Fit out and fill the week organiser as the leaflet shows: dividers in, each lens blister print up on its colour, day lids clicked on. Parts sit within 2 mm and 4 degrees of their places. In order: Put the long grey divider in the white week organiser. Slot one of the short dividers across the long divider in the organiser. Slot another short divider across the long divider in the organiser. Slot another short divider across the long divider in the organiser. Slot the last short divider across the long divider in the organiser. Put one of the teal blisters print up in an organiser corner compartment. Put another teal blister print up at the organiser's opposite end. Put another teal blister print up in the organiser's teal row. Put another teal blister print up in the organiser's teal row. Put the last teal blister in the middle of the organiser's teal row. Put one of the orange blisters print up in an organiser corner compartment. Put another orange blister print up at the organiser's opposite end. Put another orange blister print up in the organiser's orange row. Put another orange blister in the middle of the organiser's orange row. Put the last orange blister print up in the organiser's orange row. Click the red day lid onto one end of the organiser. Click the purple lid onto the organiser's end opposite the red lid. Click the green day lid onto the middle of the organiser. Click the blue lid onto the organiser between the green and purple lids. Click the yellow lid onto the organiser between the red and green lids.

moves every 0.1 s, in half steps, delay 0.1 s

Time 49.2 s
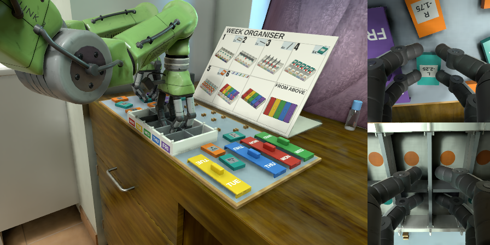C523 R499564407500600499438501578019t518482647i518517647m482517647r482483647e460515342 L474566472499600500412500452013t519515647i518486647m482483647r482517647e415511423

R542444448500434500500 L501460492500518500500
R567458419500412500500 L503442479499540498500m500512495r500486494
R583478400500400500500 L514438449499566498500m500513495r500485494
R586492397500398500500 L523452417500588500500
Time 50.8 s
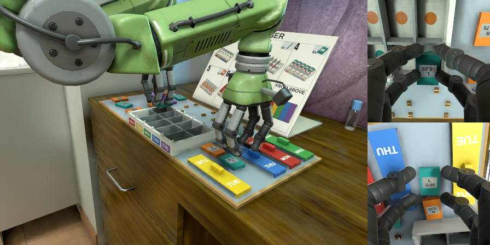C523 R532558369500600500413500450028t518478646i518522646m482522647r482478647e466505331 L486555431501600500442501582013t519515647i518486647m482482648r482516647e414512409

R494534500499502498500e496506498 L497520505499498498500m500522491
R494538500 L498524504m500522490
R497532500 L498520501m500523490r500480491
R500520500 L497510500
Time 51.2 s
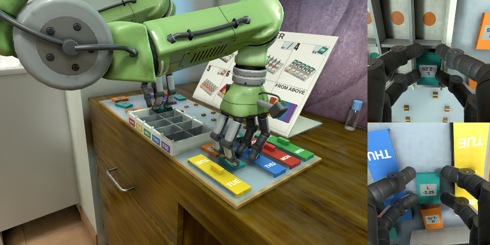C523 R532565369501600499413500451028t518478646i518522646m482522647r482478647e465507331 L485560432501600499442501581013t519515647i518486647m482483648r482516647e413514409

R499512498 L497502500m500524489r500479491
Lr500479490
Lm500525489
Lm500525488r500478490
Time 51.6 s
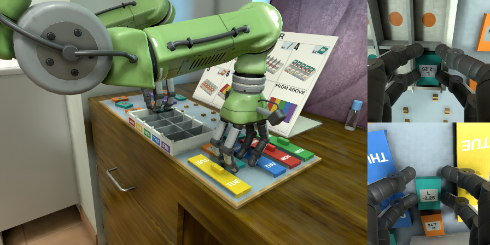C523 R532566369501600500413500451028t518478646i518522646m482522647r482478647e465508331 L485560432501600499442501581013t519515647i518486647m482483647r482517647e413514409

hold
Lm500526488
Lm500526487r500477489
L499500498m500527487r500476489
L500500497502500499500
Lm500527486r500475488
Lm500528486
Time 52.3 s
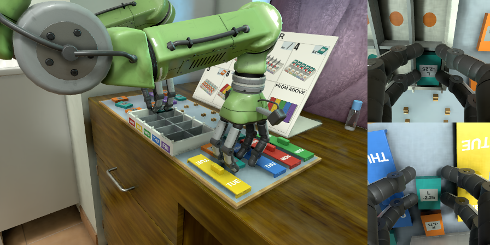C523 R532566369501600500413500451028t518478646i518522646m482522647r482478647e465508331 L486560432502600500442501581013t519515647i518486647m482483647r482517647e413514409

L499498498
Lm500529485r500474487
hold
Rr500501500 Li500499500
Rt500505500i500496500m500495500r500506500 Lt500506500i500493500m500523486r500480488
Lt500512500i500488500m500517488r500486490
Rt500505500i500496500m500495500r500506500 Lt500513500i500487500m500512490r500490491
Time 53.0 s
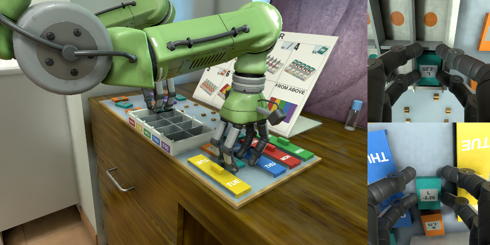C523 R532566369501600500413500451023t518481646i518520646m482520647r482481647e465508331 L486560432502600500442501581020t519518647i518482647m482484646r482519647e413515409

Rt500504500i500495500m500495500r500501500 Lm500509492r500490492
Rt500501500i500499500m500498500r500503499 Lm500506495r500491494
Rt500503498i500495498m500493497r500508497 Lm500504497r500493496
Rt500507497i500490496m500488495r500513495 Lm500503499r500495498
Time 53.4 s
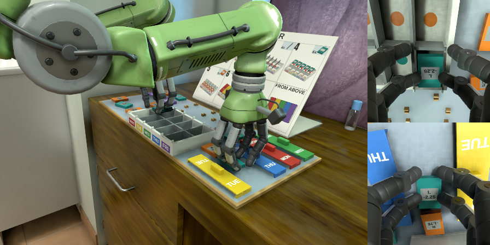C523 R532566369501600500413500451015t518485646i518516646m482518647r482483647e465508331 L486560432502600500442501581041t519529647i518471647m482483642r482520643e413515409

Rt500509496i500486494m500483493r500518493 Lm500501500r500497499
Lm500499501r500499500
Ri500495498 Lm500497502r500501501
Rt500499501i500502501m500488496r500513495 Lm500495503r500503502
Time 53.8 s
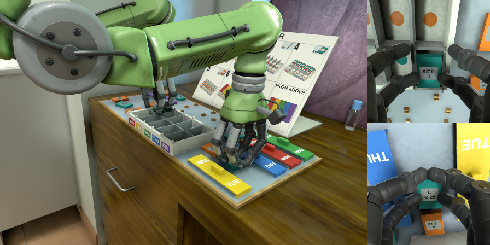C523 R532566369501600500413500451000t518492643i518506642m482518647r482484647e465508331 L486560432502600500442501581042t519529647i518471647m482482642r482519642e413515409

Rt500494502i500508503m500495498r500506498 Lm500492503r500508503
Rt500495502i500508503 Lm500492503r500508503
Rt501500500i500500501m500489496r500512496 Lr500507502
Rt500506498i500491497m500483494r500517493
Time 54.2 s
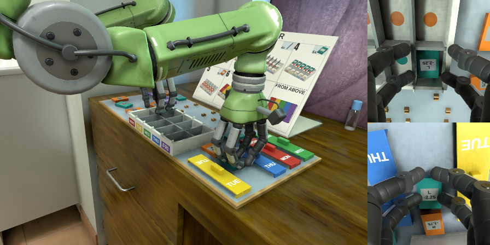C523 R532566369501600500413501451008t518488645i518512644m482518646r482484647e465508331 L486560432502600500442501581042t519529647i518471647m482473646r482526646e413515409

Rt500507498i500490496r500518493
Rt500504498m500483493
Rt500501500i500498499m500484494r500516494 L497500500
Rt500493503i500509504m500496500r500502500
Rm500495500r500503500
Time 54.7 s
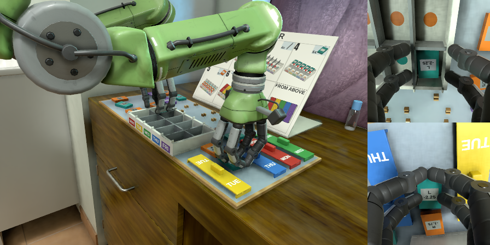C523 R532566369501600500413501451000t519492643i518506642m482518647r482484647e465508331 L486560432502600500442501581042t519529647i518471647m482472647r482529646e413515409

Rm500494500 L498498501
Rm500494499r500504499
Rm500493499 L500496500501506502500
Rr500505498 L499486498501526502500
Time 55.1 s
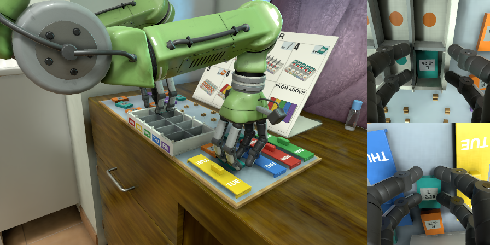C523 R532566369501600500413500451012t519486646i518514646m482517648r482483648e465507331 L485560432501600500442501581042t519529647i518471647m482472647r482529646e413514409

Rm500493498r500506498 L499476498500550500500
R500504500500500500500m500492498 L498474501500578500500
Rr500507498 L501478502501596502500
Rm500491497 L504482502501606502500
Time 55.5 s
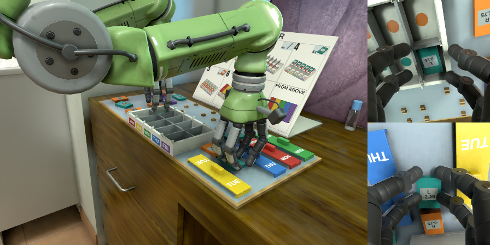C523 R532566369500600500413500451012t519486646i518514646m482517648r482483647e465507331 L485557432501600500471501596042t519529647i518471647m482472647r482529646e414514409

Rr500508497 L505484503501608502500
Rm500490496 L509488508501608502500
Rr500509497 L511494509501608502500
R497502500m500489496 L512500508500608500500
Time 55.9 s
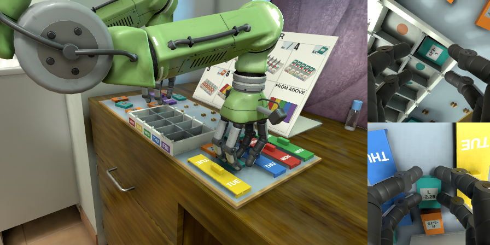C523 R532566369500600500413500451012t519486646i518514646m482517647r482483647e465507331 L487554433500600500545500589042t519529647i518471647m482472647r482529646e417514410

Rm500488496r500510497 L509508508500606500500
L507510505500592500500
Rm500487496 L501510502500572500500
Rr500511496 L500504500500540500500
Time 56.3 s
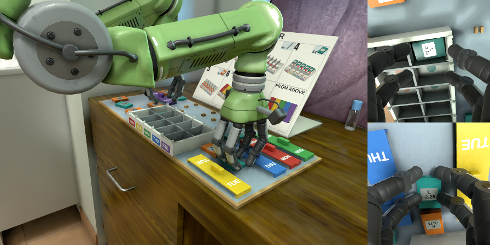C523 R532566369500600500413500451012t519486646i518514646m482517647r482483647e465508331 L489555435500600500593500537042t519529647i518471647m482472647r482529646e420517411

Rm500486495r500512496 L497502500500514500500
hold
Rm500485495r500513496
Rr500513495 Lt500499500
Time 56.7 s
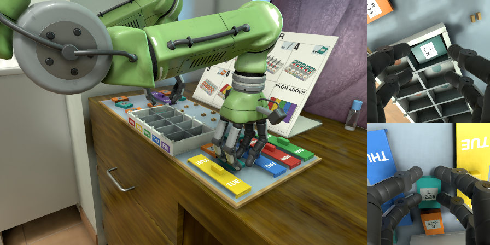C523 R532566369500600500413500451012t519486646i518514646m482517647r482483647e465508331 L489556435500600500598500519042t519529647i518471647m482472647r482529646e420517411

Rm500484494r500514495 Lt500488502i500504502m500503502r500497503
Lt500466501i500509506m500508506r500490507
Rm500483493 Lt500448493i500513508m500513508r500485508
Rr500515494 Lt500448484i500517505m500517505r500482505
Rm500482493r500516494 Lt500465484i500514502m500514502r500487502
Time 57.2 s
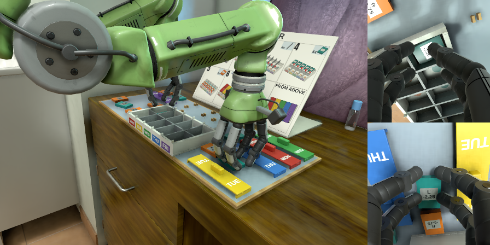C523 R532566369500600500413500451012t519486646i518514646m482517647r482483647e465507331 L489556435500600500598500520003t519496648i518477653m482477653r482523654e420517411

Lt500479488i500515499
Lt500485490i500520498r500496499
Rm500481492r500517493 Lt497493494i500522495m500505496r500495496
Lt491503498i500526482m500506483r500494484
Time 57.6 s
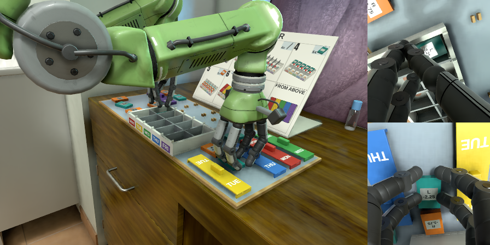C523 R532566369500600500413500451012t519486646i518514646m482517647r482483647e465508331 L489556435500600500598500520000t518479645i518470658m482490655r482509655e420517411

Rm500480492r500518493 Lt486514500i500520463m500501465r500499466
Lt486518500i500513456m500497459r500502459
Rm500479491r500519492 Lt493515501i500508467m500495470r500505472
Lt495509500m500498487
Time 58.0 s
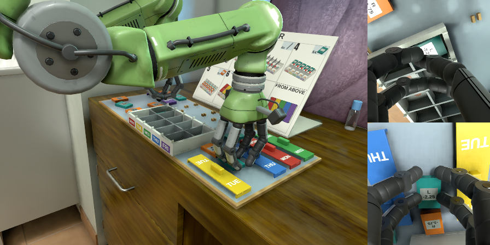C523 R532566369500600500413500451012t519486646i518514646m482517647r482483647e465508331 L489556435500600500598500520000t503496645i518490619m482492618r482507618e420517411

Rm500478490r500520491 Li500497497m500497497r500504495
Lt499501500i500499496m500498497r500502496
Rm500477490r500521491 L497502497t500502502i500500496
L490512488t500500501i500501497
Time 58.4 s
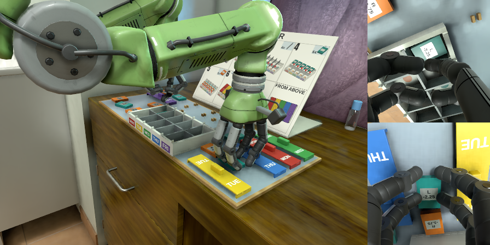C523 R532566369500600500413500451012t519486646i518514646m482517647r482483647e465508331 L489556435500600500598500520000t500501646i518487611m482489609r482511609e420517411

Rr500522490 L483524480t500501501
Rm500476489 L486528483t500498499
Rr500523490 L493528492t500498500i500501499
Rm500475488 L499524498
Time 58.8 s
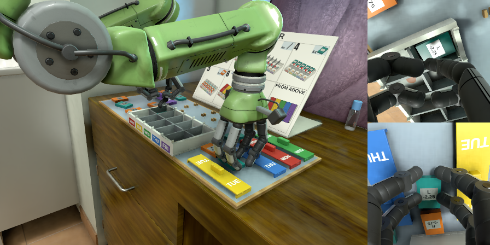C523 R532566369500600500413500451012t519486646i518514646m482517647r482483647e465508331 L487560432500600500598500520000t500502647i518488609m482489608r482511608e417520410

Rr500524489 L498522501
Rm500474488 L498518501
L498514501
Rr500525488
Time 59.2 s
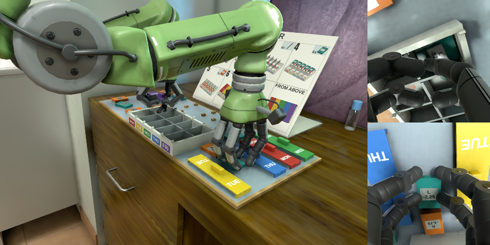C523 R532566369500600500413500451012t519486646i518514646m482517647r482483647e465507331 L487564432500600500598500520000t500499646i518489608m482488608r482511608e416521409

Rm500473487 L494508500
Rr500526488 L493508501t501503501
Rm500472486
Rr500527487 L493508504t501503502
hold
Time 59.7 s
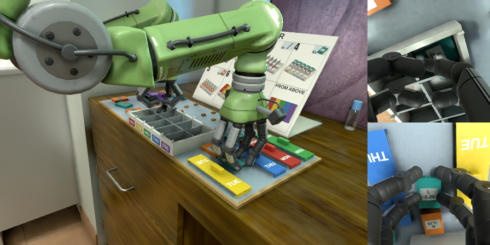C523 R532566369500600500413500451012t519486646i518514646m482517647r482483647e465508331 L487564432500600500598500520000t500498645i518489608m482488608r482511608e416521409

Rm500471485 Lt501504503
Rr500528486 L494508502
Rm500470485 Lt501505503
Rr500529485 L493508504
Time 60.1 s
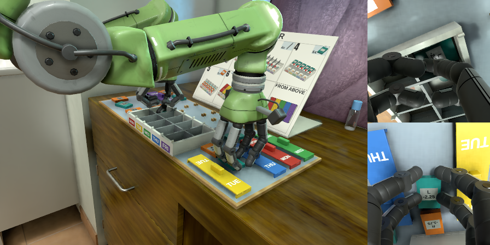C523 R532566369500600500413500451012t519486646i518514646m482517647r482483647e465508331 L487564433500600500598500520000t500498646i518489608m482488608r482511608e416521410

Rm500470484 Lt501506503
Rm500469484 L493508504
Rr500530484 Lt501506504
Rm500468483 L491508502t501506504
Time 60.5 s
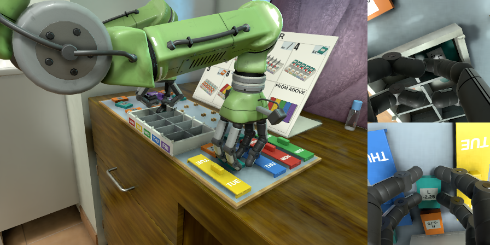C523 R532566369500600500413500451012t519486646i518514646m482517647r482483647e465508331 L487564433500600500598500520000t500499646i518489608m482488608r482511608e416521410

Rr500531484 Lt501507504
L493508504t502507503
Rm500467482r500532483
L493510504
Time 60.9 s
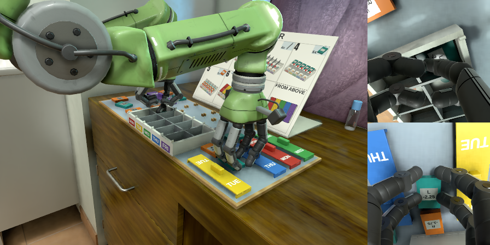C523 R532566369500600500413500451012t519486646i518514646m482517647r482483647e465508331 L486564433500600500598500520000t499499647i518489608m482488608r482511608e415521410

hold
Rm500466481r500533482
L494508502
L493510504
Rm500465480r500534481 Lt502505503
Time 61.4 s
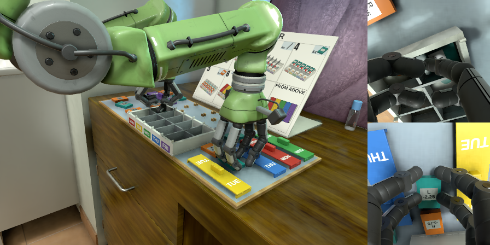C523 R532566369500600500413500451012t519486646i518514646m482517647r482483647e465508331 L486564434500600500598500520000t500500647i518489608m482488608r482511608e415521410

L493508504
Rr500535480 L493502501
Rm500464479 L496494501
L501482502t502504503
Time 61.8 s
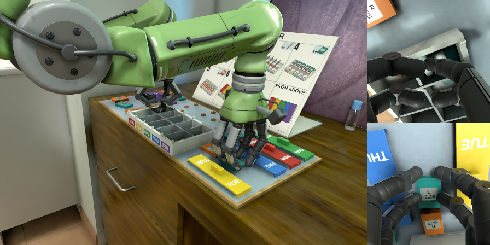C523 R532566369500600500413500451012t519486646i518514646m482517647r482483647e465508331 L485564434500600500598500520000t500501647i518489608m482488608r482511608e415521410

Rr500536479 L509468498t501502502
L513462481t499497498
Rm500463478 L517464464t498495497
L521478451
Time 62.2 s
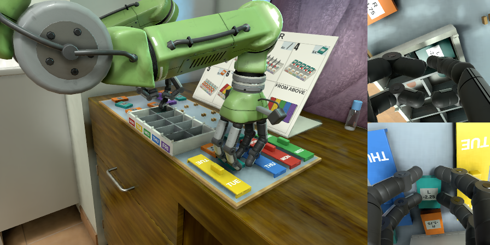C523 R532566369500600500413500451012t519486646i518514646m482517647r482483647e465508331 L487558432500600500598500520000t501503649i518489608m482488608r482511608e418518410

L521490451
Rr500537478 L512498468
hold
hold
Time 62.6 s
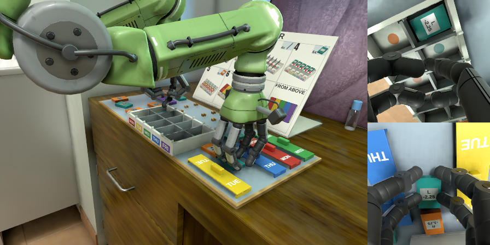C523 R532566369500600500413500451012t519486646i518514646m482517647r482483647e465508331 L491556425500600500598500520000t500500647i518489608m482488608r482511608e420517408

hold
Lt501504501i500499505m500499505r500501505
Lt505524506i500489523m500489523r500511523
Lt510546506i500464537m500464537r500536537
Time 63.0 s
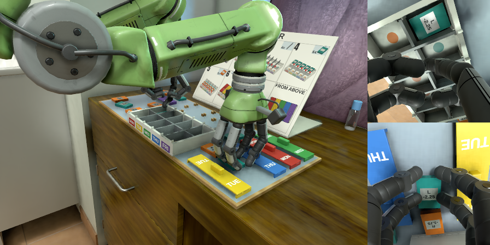C523 R532566369500600500413500451012t519486646i518514646m482517647r482483647e465508331 L491556425500600500598500520000t500501647i518489609m482488609r482512610e420517408

Lt514558500i500448531m500448531r500552531
Lt512547494i500454514m500455514r500545514
Lt507528493
Lt504512496i500487498m500487498r500513498
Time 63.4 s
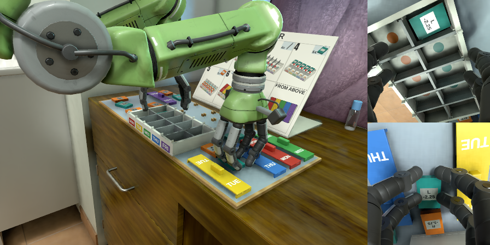C523 R532566369500600500413500451012t519486646i518514646m482517647r482483647e465508331 L491556425500600500598500520107t514562651i518439648m482439648r482561649e420517408

hold
Lt501500499i500498499m500498499r500502499
R499498498e500504500 L486498512501492502500t500493500i500507500m500507500r500494500e490492501
R499490498 L464498531501480502500t500487500i500512500m500512500r500488500
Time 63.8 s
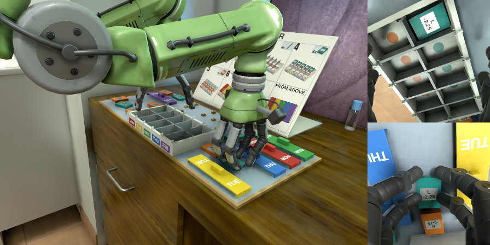C523 R532566369500600500413500451012t519486646i518514646m482517647r482483647e465508331 L491556425500600500598500520126t518574647i518427647m482427647r482573647e420517408

R497472503500512500500 L438498556501464502500t500488500i500511500m500512500r500489500
R494450508500530500500 L416500575503452503500t500492500i500511500m500511500r500490500
R481440524500556500500 L407496585503448503500t500495500i500511500m500511500r500490500
R464444544500580500500 L406496586505446503500t500495500i500511500m500511500r500490500
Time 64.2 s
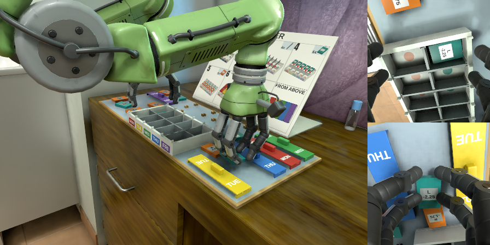C523 R531561370500600500409500459012t519486646i518514646m482517647r482483647e465507331 L480556435498600501591501541102t518560647i518441647m482442647r482559647e412517409

R448460563500596500500 L406498586505446503500t500494500i500511500m500511500r500490500
R441478572500600500500 L406500586505444503500t500493500i500511500m500512500r500490500
R440492575500600503500 L416506577505450503500t500492500i500511500m500512500r500489500
R440500575501600502500 L433512563505458503500t500492500i500512500m500512500r500489500
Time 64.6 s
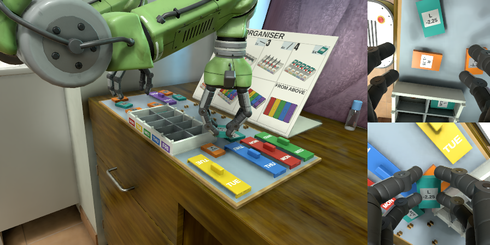C523 R522553381501600500402501520012t519486646i518514646m482517647r482483647e463507334 L461555452497600502569501572081t518552647i518455647m482456647r482547647e402516410

R447508567501592502500 L457514539503474503500t500491500i500512500m500512500r500489500
R455514555501576502500 L479506518503488503500t500491500i500512500m500512500r500488500
R471512533501550502500 Lt500491500i500512500m500511500r500488500
R488506513501524502500 Lt500488500i500506500m500506500r500489500
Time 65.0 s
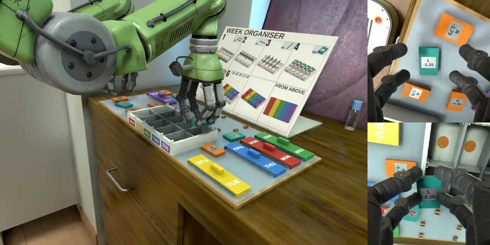C523 R512554395500600499434501575012t519486646i518514646m482517647r482483647e463511339 L451558462495600503553500585055t518541647i518469647m482470647r482533647e400517410

Lt500488500i500505500m500504500r500494500
Lt500488500r500496500
Lt500497499i500508498m500507498r500492498
Lt500497500i500501500m500501500r500499500
